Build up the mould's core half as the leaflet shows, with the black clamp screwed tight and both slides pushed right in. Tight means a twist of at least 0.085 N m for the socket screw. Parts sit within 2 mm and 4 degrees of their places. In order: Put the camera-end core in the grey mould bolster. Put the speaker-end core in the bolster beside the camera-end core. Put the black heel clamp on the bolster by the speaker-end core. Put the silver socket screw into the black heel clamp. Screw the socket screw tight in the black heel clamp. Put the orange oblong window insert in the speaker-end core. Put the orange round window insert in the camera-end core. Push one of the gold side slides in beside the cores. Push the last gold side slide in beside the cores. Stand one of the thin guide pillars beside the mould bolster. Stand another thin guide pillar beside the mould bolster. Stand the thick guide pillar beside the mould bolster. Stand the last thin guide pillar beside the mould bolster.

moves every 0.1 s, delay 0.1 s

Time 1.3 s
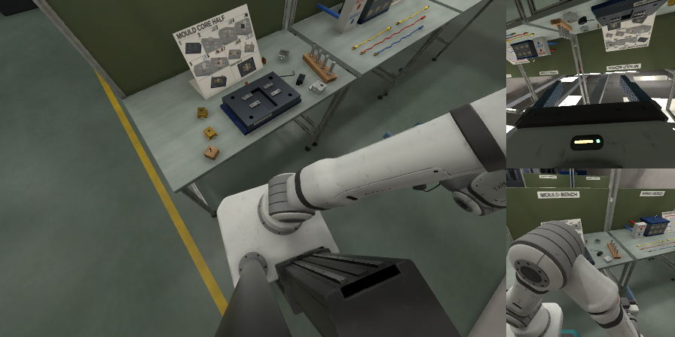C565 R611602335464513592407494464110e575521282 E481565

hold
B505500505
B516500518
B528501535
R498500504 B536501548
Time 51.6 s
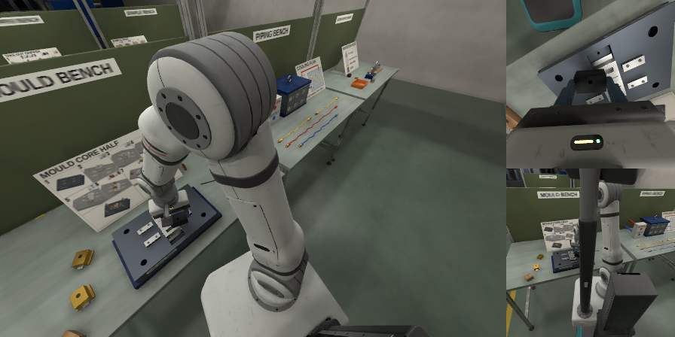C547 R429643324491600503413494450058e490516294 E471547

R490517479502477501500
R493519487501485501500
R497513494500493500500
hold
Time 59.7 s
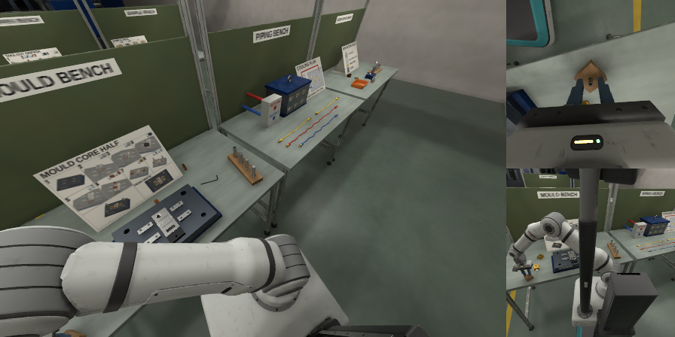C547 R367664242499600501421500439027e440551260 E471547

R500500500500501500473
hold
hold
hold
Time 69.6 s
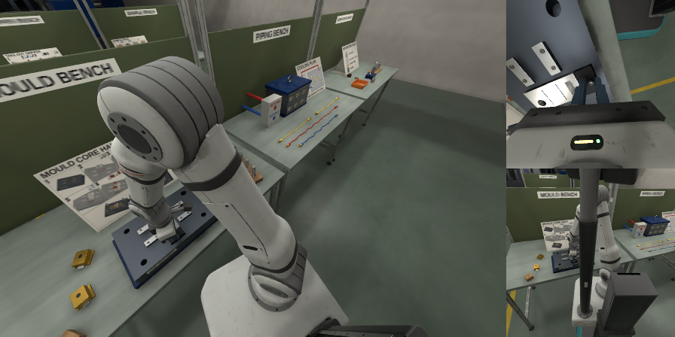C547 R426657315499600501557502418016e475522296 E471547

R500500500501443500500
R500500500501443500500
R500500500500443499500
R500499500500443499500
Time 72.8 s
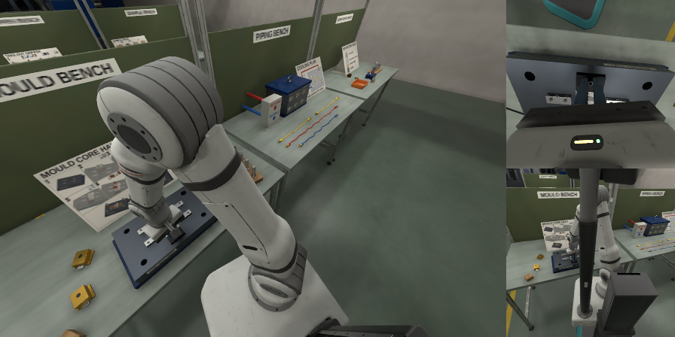C547 R426657315499600501446500416009e475522296 E471547

R500500500500544501500
R500500500500555501500
R500500500500557500500
R500500500499557500500
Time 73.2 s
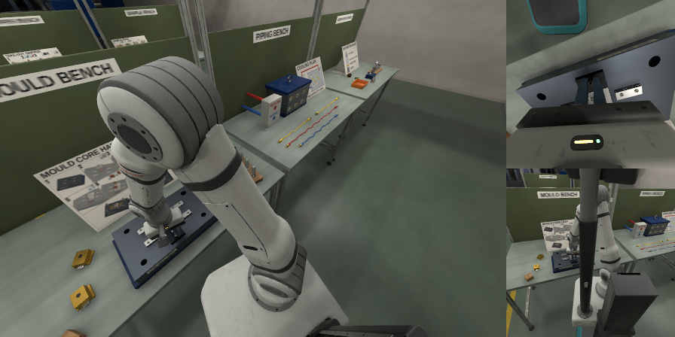C547 R426657315499600501411500455009e476522295 E471547

R500500500499557501500
R500500500500557501500
R500500500500557500500
R500500500500557500500
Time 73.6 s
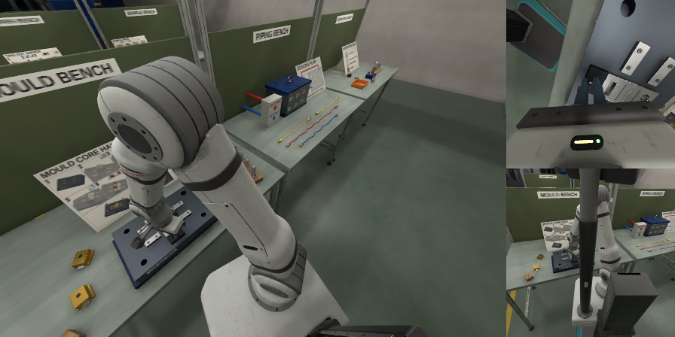C547 R426657315499600501407498536009e476522296 E471547

R500500500500557501500
R500500500499557501500
R500500500499557501500
R500500500499557500500
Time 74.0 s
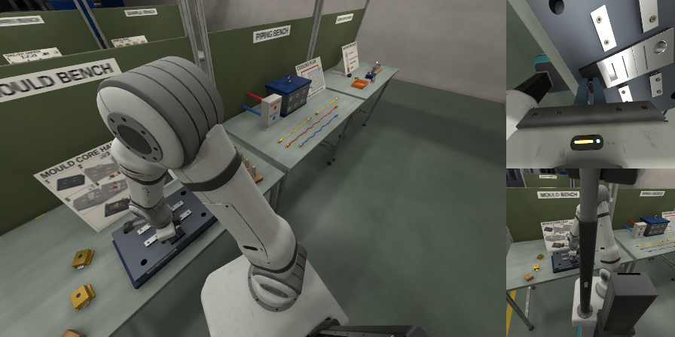C547 R426657315499600501464498593009e476522296 E471547

R500500500500557500500
R500500500500557500500
R500500500499557501500
R500500500499557501500
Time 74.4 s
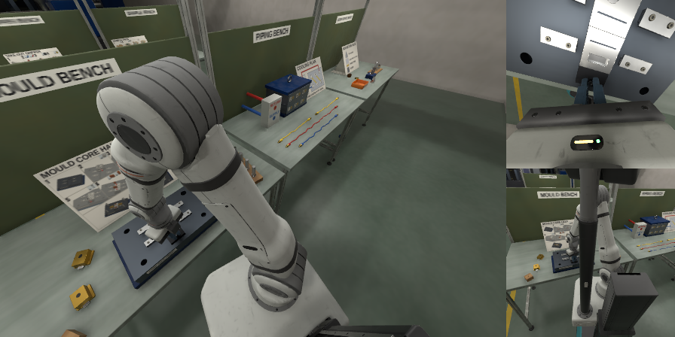C547 R426657315499600502545499589009e475522295 E471547

R500500500500557500500
R500500501500557500500
R500500501500557501500
R500500501500557501500
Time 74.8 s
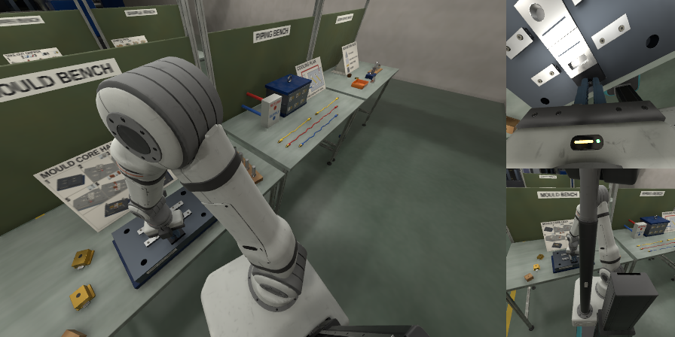C547 R426657315499600501597500526009e475522296 E471547

R500500501500557501500
R500500501500557501500
R500500501500557501500
R500500501500557500500
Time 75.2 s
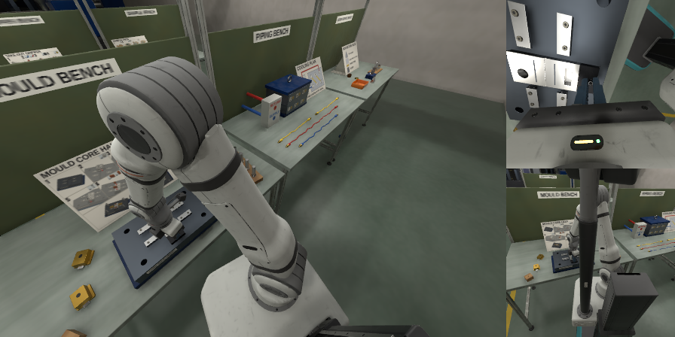C547 R426657315499600501584502446009e475522296 E471547

R500500500499557500500
R500500500500557501500
R500500500500553501500
R500500500500533500500
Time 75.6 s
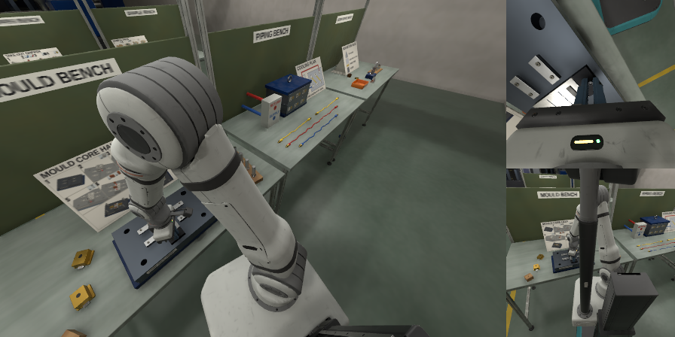C547 R426657315499600501516501401009e475522295 E471547

R501500500500513500500
hold
hold
R500500500500499500510
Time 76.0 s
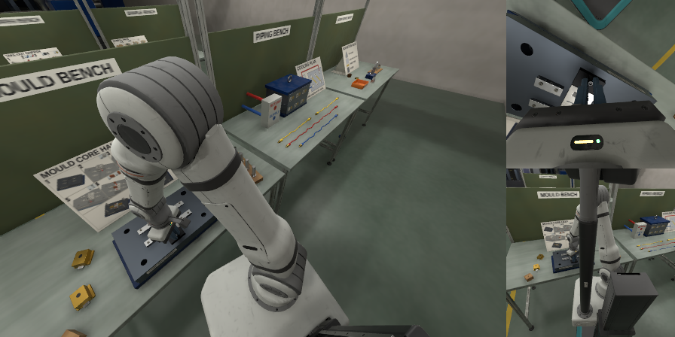C547 R426657315499600501486501401009e476522295 E471547

R500500500500499500507
R500500500500500500500
hold
R500500500500496500500
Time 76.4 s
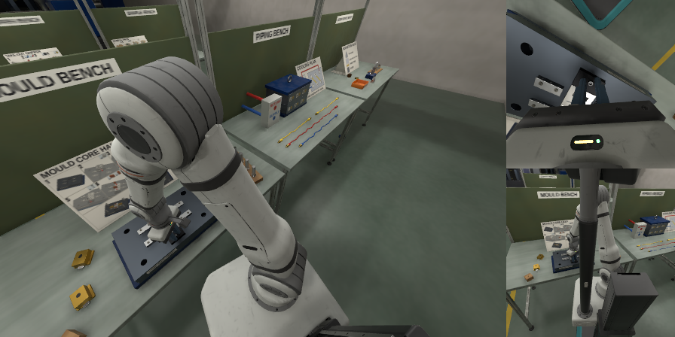C547 R426657315499600501486501401016e475522296 E471547

R500500500500477500500
R500500500500456500500
R501500500500445499500
R501500500501443499500
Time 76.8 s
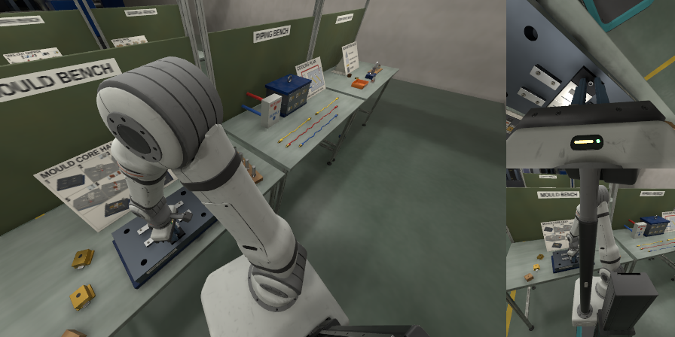C547 R426657315499600501519501402016e475522296 E471547

R500499500501443500500
R500499500500443500500
R500500500500443499500
R500500500500443499500
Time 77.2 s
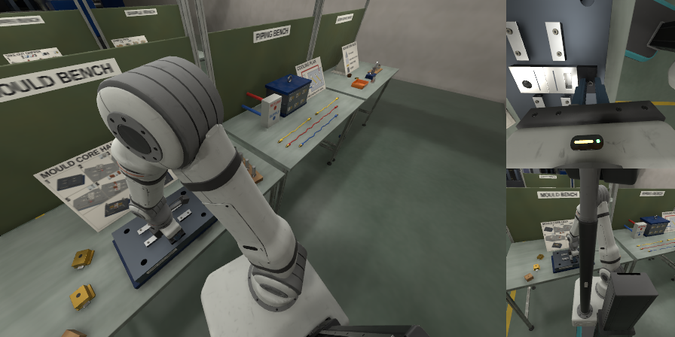C547 R426657315499600501585502448016e475522296 E471547

R500500500500443500500
R500500500500443500500
R500500500501443500500
R500500500501443499500
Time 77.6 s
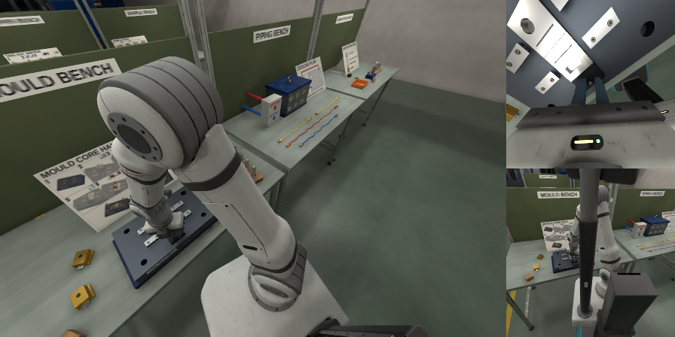C547 R426657315499600501596501529016e475522296 E471547

R500499500500443499500
R500500500500443499500
R500500500500443500500
R500500500500443500500
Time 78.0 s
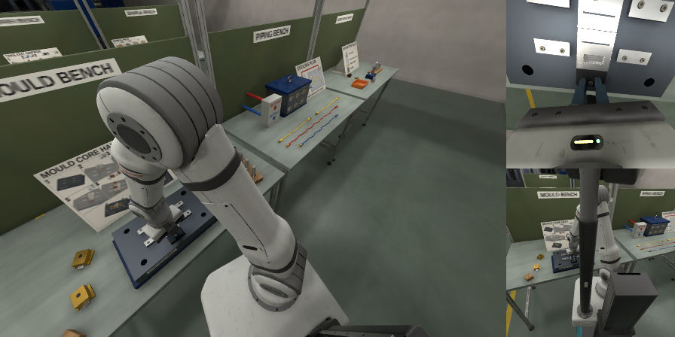C547 R426657315499600501543499590016e475522296 E471547

R500499500501443500500
R500500500501443500500
R500500500501443499500
R500500500500443499500
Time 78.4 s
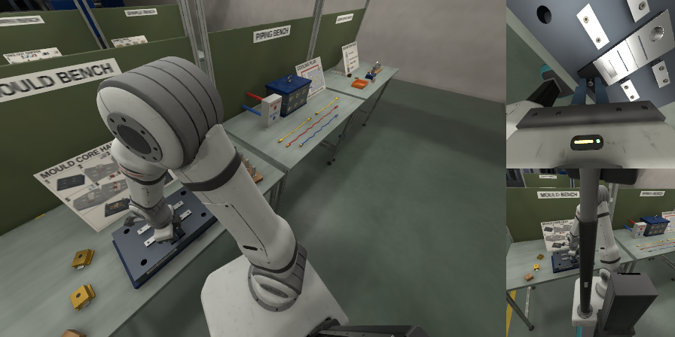C547 R426657315499600501462498592016e475522296 E471547

R500500500500443500500
R501500500500443500500
R501500500501443500500
R500500500501443500500
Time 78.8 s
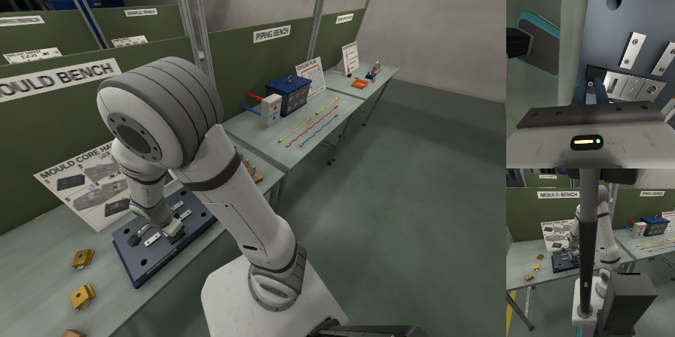C547 R426657315499600501406499534016e475522296 E471547

R500499500500443499500
R500499500500443499500
R500500500500443500500
R500500500500447500500
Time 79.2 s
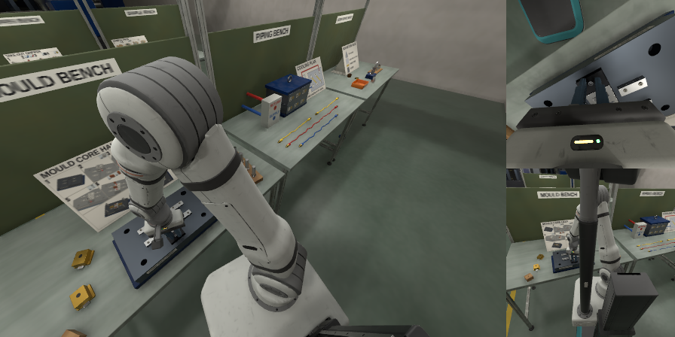C547 R426657315499600501412500453016e475522296 E471547

R500500500501467500500
R500500500500488500500
R500500500500498500500
hold
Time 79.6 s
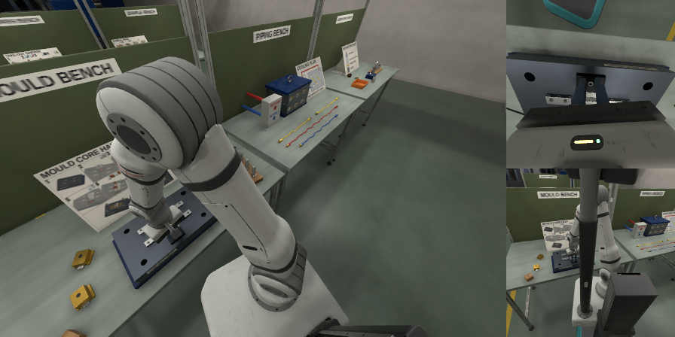C547 R426657315499600501446501416016e475522296 E471547

hold
R500500500500500500484
hold
hold
hold
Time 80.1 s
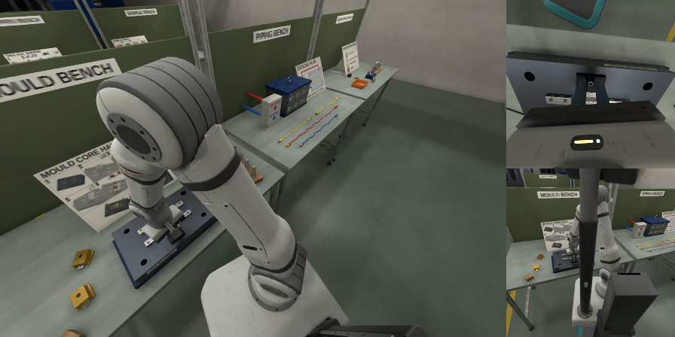C547 R426657315499600501446501416013e475522296 E471547

hold
hold
R500499500500504500500
R500499500500523500500
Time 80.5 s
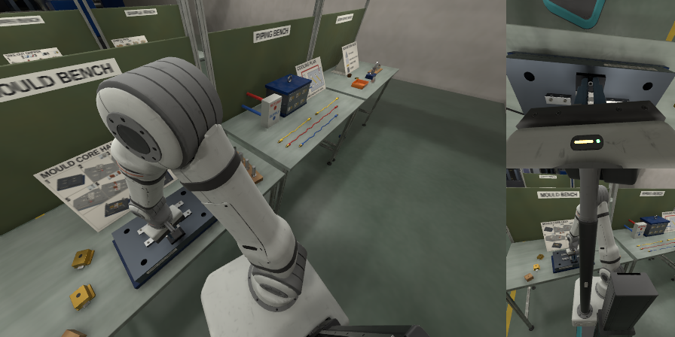C547 R426657315499600501446501416008e475522296 E471547

R500500500500544501500
R500500500500555501500
R500500500499557500500
R500500500499557500500
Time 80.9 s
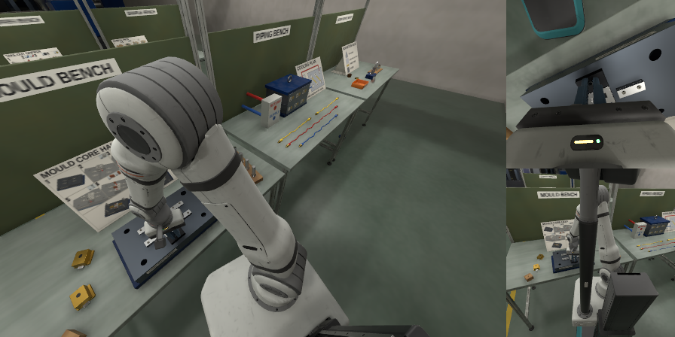C547 R426657315499600502406500465008e475522296 E471547

R500500500500557501500
R500500500500557501500
R500500500499556500500
R500500500499556500500
